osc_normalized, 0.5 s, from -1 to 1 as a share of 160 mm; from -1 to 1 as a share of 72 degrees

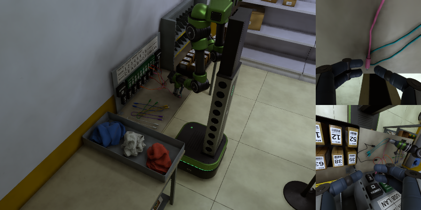R 300 -321 314, 10 46 -88, -24 87 43, 22, tips 0 -20 129, 12 19 131, -12 19 131. L 245 46 29, -14 5 -99, -15 -99 -3, 22, tips 0 20 129, 12 -19 130, -12 -19 131. Base. Camera -429 1687 1490, 35 -66 -67, -88 -48 1

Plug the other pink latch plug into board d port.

[0.000, 0.000, 0.000, 0.000, 0.000, 0.000, 0.64, 0.000, 0.000, 0.000, 0.000, 0.000, 0.000, 0.000, 0.000, 0.000, 0.000, 0.010, -0.122, 0.002, 0.018, -0.007, 0.65, 0.000, 0.000, 0.000, 0.000, 0.000, 0.000, 0.000, 0.000, 0.000, 0.000, 0.000, 0.000]
